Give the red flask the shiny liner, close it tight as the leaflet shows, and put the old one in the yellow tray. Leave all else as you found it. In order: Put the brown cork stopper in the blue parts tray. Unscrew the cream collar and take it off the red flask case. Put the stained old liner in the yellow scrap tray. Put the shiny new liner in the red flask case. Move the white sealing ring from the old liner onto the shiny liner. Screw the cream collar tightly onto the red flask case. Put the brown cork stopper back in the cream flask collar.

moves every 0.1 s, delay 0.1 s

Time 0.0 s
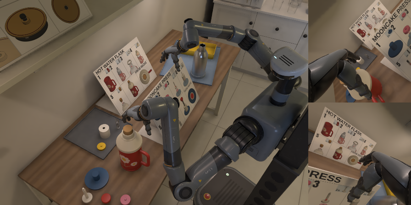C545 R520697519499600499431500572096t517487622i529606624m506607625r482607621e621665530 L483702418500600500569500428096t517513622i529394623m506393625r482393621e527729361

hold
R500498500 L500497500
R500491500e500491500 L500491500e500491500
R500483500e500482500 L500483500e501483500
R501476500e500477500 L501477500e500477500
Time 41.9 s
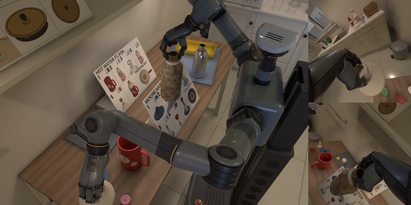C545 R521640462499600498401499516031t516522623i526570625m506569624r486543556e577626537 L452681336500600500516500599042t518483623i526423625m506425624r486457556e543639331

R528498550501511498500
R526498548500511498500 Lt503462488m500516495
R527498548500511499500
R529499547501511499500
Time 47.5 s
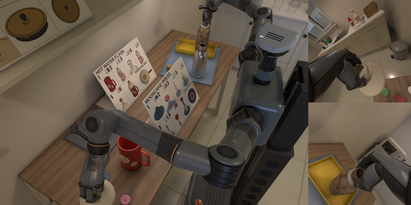C545 R588704650499600500499500600031t516522623i526570625m506569624r486543556e640647554 L452681336500600499516501599042t517483623i526423625m506425624r486457556e543639331

R500504499
R500501499
hold
hold
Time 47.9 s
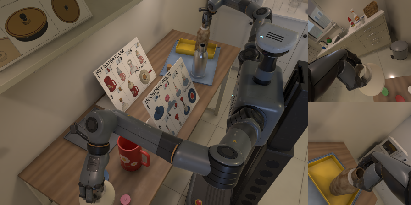C545 R588706650499600500499500600031t516522623i526570625m506569624r486543556e640648554 L452681336500600499516501599042t517483623i526423625m506425624r486457556e543639331

hold
R501500500500499500500t502518496i499490498m500491497
R501500500500498500500t499500500i500499500m500499500
R501500500500497500500t500499500i500501500m500501500
R500500500500497500500t500499500i500502500m500502500
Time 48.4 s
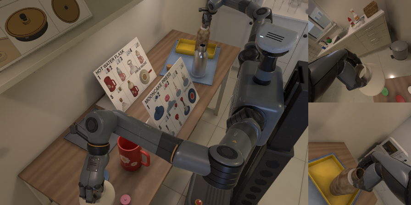C545 R588706650499600500497500600034t516519624i526570625m506569625r486543556e640647553 L452681336500600499516501599042t517483623i526423625m506425624r486457556e543639331

R500500500500497500500t500499500i500502500m500502500
R500498500500497500500t500499500i500503500m500503500
R500488500t501494500i501508500m500508500r500498504e502503500
R500477499t501489500i501512500m500513500r500497506
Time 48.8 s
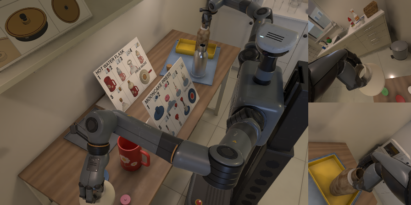C545 R588705650499600500493500600039t516517624i526574625m506572625r486543556e641648553 L452681336500600499516501599042t517483623i526423625m506425624r486457556e543639331

R497468491500499500500t501484500i501515500m500516500r500497507 Lt503462488
R495467481500497500500t500484500i502516500m500517500r500499506
R492478466500496500500t500490500r500500504
R490492453499495500500
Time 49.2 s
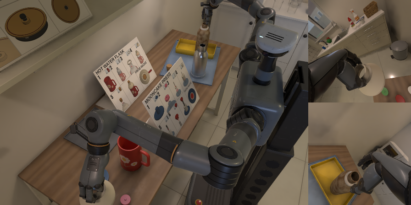C545 R586692644498600501490499600076t517500624i528592625m506592625r487540565e647646550 L452681336500600499516501599042t516483623i526424625m506424624r486457556e543639331

R488499447499493500500r500500501e527497481
R487500445499493500500r500500501e525500482
R488500446499493500500e522500482
R488501447499493500500t500501500e518499483 Lt505463489
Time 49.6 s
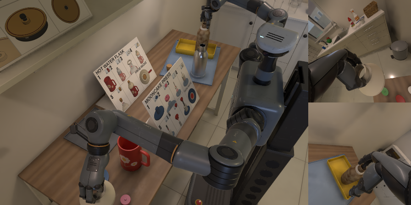C545 R581691621499600501481499598081t517498624i528595625m506595625r487540566e658645541 L452681336500600499516501599042t515483623i526424625m506424624r486457556e543639331

R488501446499494500500e516500484
R488500446499494500500e514500485
R489501448499493500500e512501487
R489503451499493500500e510502489
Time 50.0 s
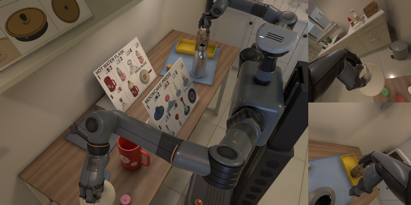C545 R576691598499600501472499596080t517499624i528595625m506595625r487540567e665645535 L452681336500600499516501599042t515483623i526424625m506424624r486457556e543639331

R491504458498494500500
R493503466498496500500
R496501481
hold
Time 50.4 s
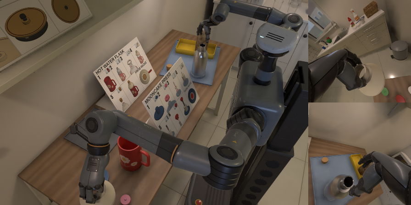C545 R573693582499600500465500594080t517499624i528595625m506595625r487540567e667645531 L452681336500600499516501599042t515483623i526424625m506424624r486457556e543639331

hold
Lt506463489i499521495
hold
hold
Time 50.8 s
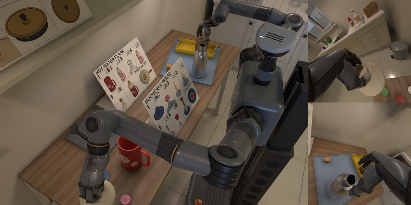C545 R573693581499600499465500594080t517499624i528595625m506595625r487540567e667645531 L452681336500600499516501599042t516483623i526424625m506425624r486457556e543639331

R499511498t500505500i500496500m500495500
R499523498t500510500i499491500m500489500
R500528498t500511500i499490500m500488500
R501526499t500511500i499490500m500488500e499501501
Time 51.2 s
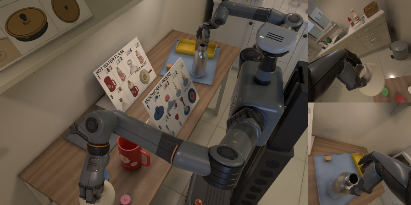C545 R573699581499600499465500594067t517505624i527589625m506588625r487540567e667645532 L452681336500600500516501599042t517483623i526424625m506425624r486457556e543639331

R501519499t500510500i499490500m500488500
R500511499t500510500i499490500m500488500
R500505500500498500500t500509500i499488500m500487500
Rt500509500i499487500m500494500
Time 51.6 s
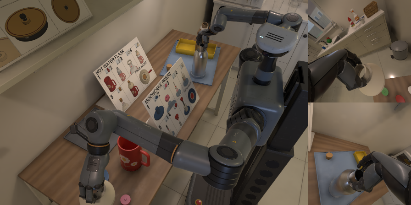C545 R573706580499600499464500593041t517517624i526576625m506573625r487540567e667645532 L452681336500600499516501599042t517483623i526424625m506425624r486457556e543639331

Rt500497500i499493500m500499500
R500500500500501500500t500501499i500498499m500497499
R500499500t501516497i499493498m500490497r500500499
R500496500500499500500t503531492i499487496m500485495r500500497
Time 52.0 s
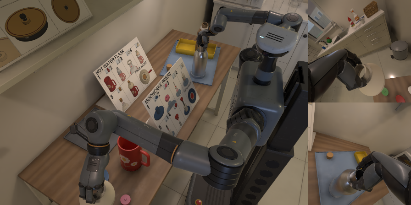C545 R573706580499600499464500593036t517517624i526569625m506569625r487540567e667645532 L452681336500600499516501599042t517483623i526424625m506425624r486457556e543639331

R501482500t503535489i499484495m500484493
R501467500t503537487i499482494m500482492r500500497
R499454500t503537487i499481494m500481492r500500497e501503501
R498449497r500500497e499504504
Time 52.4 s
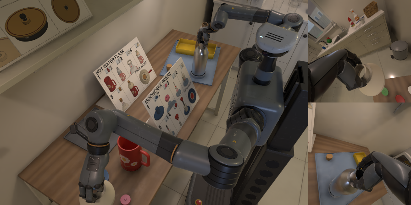C545 R573697581499600499463500593032t517521623i525568625m506569625r487540563e668645531 L452681336500600499516501599042t517483623i526424625m506425624r486457556e543639331

R497447490500499500500r500500497e498502504
R497449481500497499500e497501505
R495454471500495499500t504535488i499482495r500501497
R493459464500493500500
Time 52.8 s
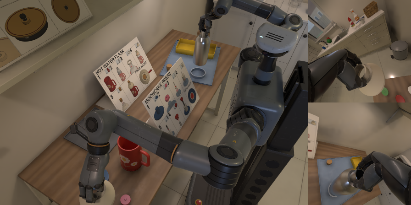C545 R572675575499600500460500592031t517521624i525568625m506569625r487540560e667646533 L452681336500600499516501599042t517483623i526424625m506425624r486457556e543639331

R492461460500492500500t504533489i499484495m500482493r500501498
R491462459500491500500
R491463459499491500500t503531490m500483493r500501499
R492463459499491500500i499485495e479497520
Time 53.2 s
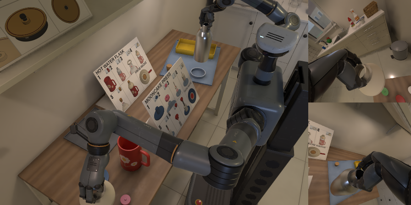C545 R568658558499600500449499586032t517520624i525568625m506569625r487541557e662645537 L452681336500600499516501599042t517483623i526424625m506425624r486457556e543639331

R489467459500491500500t503530490m500484493r500501499
R485472457500490499500t503531490
R481478454499489499500
R478483452499489500500t503534489i499484495m500483493
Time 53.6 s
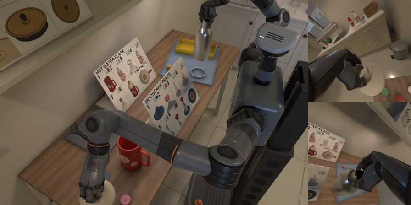C545 R564645539499600500438500578032t517520623i525568625m506568625r486543556e648642548 L452681336500600499516501599042t517483623i526424625m506425624r486457556e543639331

R475489452500488500500
R474494452500488500500e434496521
R474498453500488500500e441493511
R474500452500488500500e446490503
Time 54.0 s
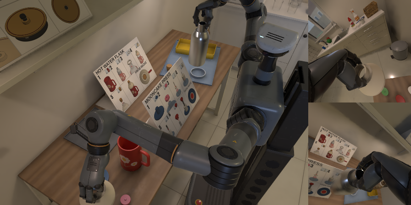C545 R552641516499600500423500564032t517520623i525568625m506568625r486543556e621640556 L452681336500600499516501599042t517483623i526424625m506425624r486457556e543639331

R474500452499488500500e451486496
R473499453499488500500e459481490
R473499453499488500500e467478486
R473499453499487501500e472476482
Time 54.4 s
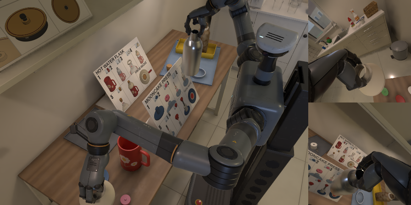C545 R542641498500600499414500552032t517520623i525568625m506568625r486543556e602632552 L452681336500600499516501599042t517483623i526424625m506425624r486457556e543639331

R473499454499488501500e472478480
R473499454500488501500e468483478
R472498453499488501500e464488476
R472497453499488500500e464490475
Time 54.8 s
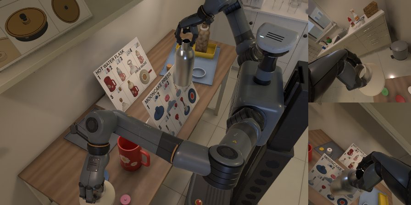C545 R530641478500600500406500535032t517520623i525568625m506568625r486543556e588624542 L452681336500600499516501599042t517483623i526424625m506425624r486457556e543640331

R473499454499487500500
R474500454499487501500
R474500454499488501500
R474499453499488501500
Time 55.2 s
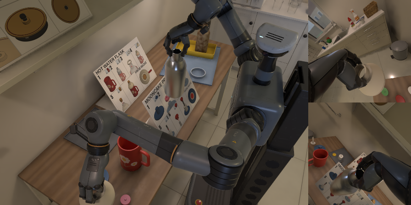C545 R519641457501600500402501518032t517520623i525568625m506568625r486543556e573621529 L452681336500600499516501599042t517483623i526424625m506425624r486457556e543639331

R473499452499488501500
R472500453499488501500
R470502455499488501500
R468504458499488501500
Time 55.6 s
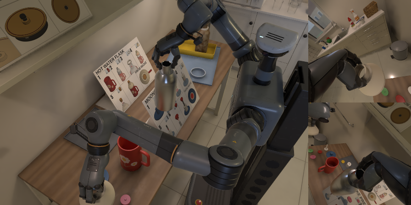C545 R506642434501600500400501498032t517520623i525568625m506568625r486543556e562621513 L452681336500600499516501599042t517483623i526424625m506425624r486457556e543639331

R464508463499488501500
R460512468499489501500
R456516473498490501500
R454518477498490501500
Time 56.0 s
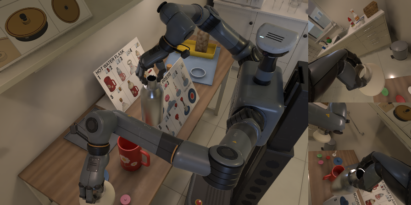C545 R492646420501600500401501483032t517520623i525568625m506568625r486543556e553626497 L452681336500600499516501599042t517483623i526424625m506425624r486457556e543639331

R455521479499490501500
R458524481499492501500
R470527487499494501500
R483526494
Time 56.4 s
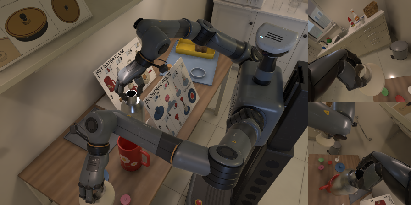C545 R474656410502600500405502470032t517520623i525568625m506568625r486543556e548635484 L452681336500600499516501599042t517483623i526424625m506425624r486457556e543639331

R492516500499499502500
hold
hold
hold
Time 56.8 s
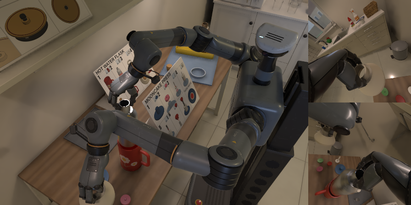C545 R471662409500600499405500468032t517520623i525568625m506568625r486543556e547637484 L452681336500600499516501599042t517483623i526424625m506425624r486457556e543639331

hold
hold
R500499502
hold
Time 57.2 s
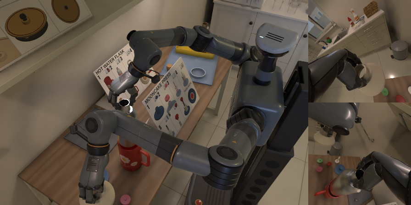C545 R471662409500600499405500468032t517520623i525568625m506568625r486543556e547637485 L452681336500600500516500599042t517483623i526424625m506425624r486457556e543639331

hold
hold
hold
R502500499
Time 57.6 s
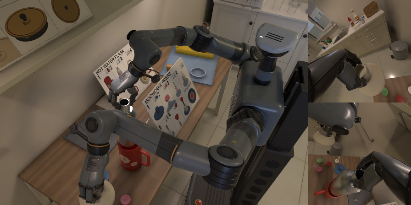C545 R471662409500600499405500468032t517520623i525568625m506568625r486543556e547637485 L452681336500600499516501599042t517483623i526424625m506425624r486457556e543639331

R503502498
R502506498t504534488
R501510499
R500516500
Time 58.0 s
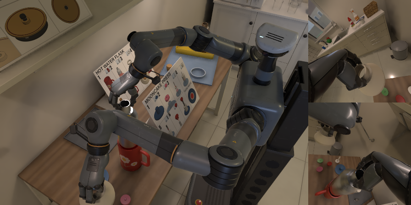C545 R471664408500600499405500468032t517520623i525568625m506568625r486543556e546638485 L452681336500600500516501599042t517483623i526424625m506425624r486457556e543639331

R499521501
R499530501
R500538501
R500545500
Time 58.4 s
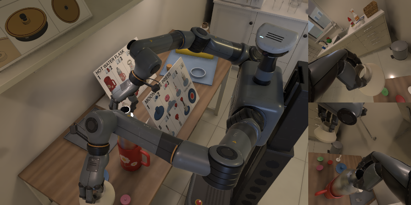C545 R471676409500600499405500468031t517521623i525568625m506569625r486543556e544643489 L452681336500600500516500599042t517483623i526424625m506425624r486457556e543639331

R500548500
R500547500
R501541500
R501531500
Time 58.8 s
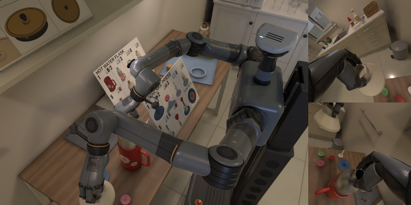C545 R471698409500600499405500468031t517521623i525568625m506569625r486543556e542651491 L452681336500600500516500599042t517483623i526424625m506425624r486457556e543639331

R501521500
R501514501
R501508501
R500503501
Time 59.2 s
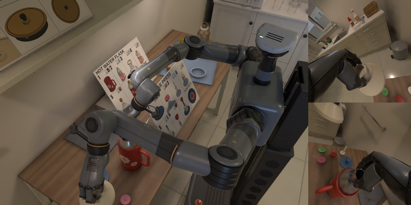C545 R471705409500600499405500468031t517521623i525568625m506569625r486543556e541654492 L452681336500600500516500599042t517483623i526424625m506425624r486457556e543639331

hold
Rt504534488i499483495m500482492
hold
Rt503527493i499487497m500486495
R500500501500501500500t501509498i500496499m500495498
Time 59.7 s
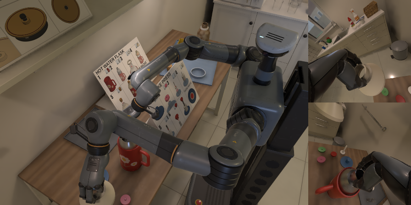C545 R471706409500600499405500468032t517520623i525569625m506568625r486543556e541654492 L452681336500600500516500599042t517483623i526424625m506425624r486457556e543639331

R500500501500502500500t500499500i500501500m500501500
R501500500500503500500t500499500i500501500m500501500
R501500500500503500500t500499500i500502500m500502500
R500499500500503500500t500499500i500502500m500502500
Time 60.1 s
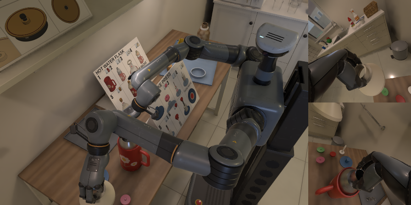C545 R471706409500600499404500472037t517518623i526571625m506571625r486543556e542653491 L452681336500600499516501599042t517483623i526424625m506425624r486457556e543639331

R500497501500503500500t500496500i501505500m500506500r500499502
R500487500t500492500i501511500m500511500r500499505
R501476501t500489500i501515500m500514500r500498506 Lt506462488i499521494
R504466509500502500500t500486500i502517500m500516500r500498506
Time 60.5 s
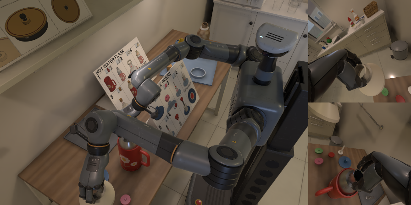C545 R471701409500600499403500474055t517511624i527582625m506581625r487541561e542650491 L452681336500600499516501599042t517483623i526424625m506425624r486457556e543639331

R510462519500504500500t500485500i502516500m500517500r500499505
R516467531500507500500t500484499i501515499m500517499r500500504
R521474541500509499500t500487499i501511499m500513499
R522479547500509499500
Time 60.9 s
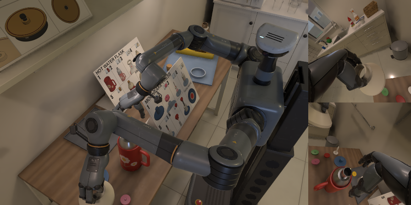C545 R477687421500600499401499484094t517492623i529602624m506602625r487540566e546642503 L452681336500600500516500599042t518483623i526424624m506425624r486457556e543639331

R522482548500510499500i500503500
R522485548500510499500
R523488548501510499500
R524492548501511499500
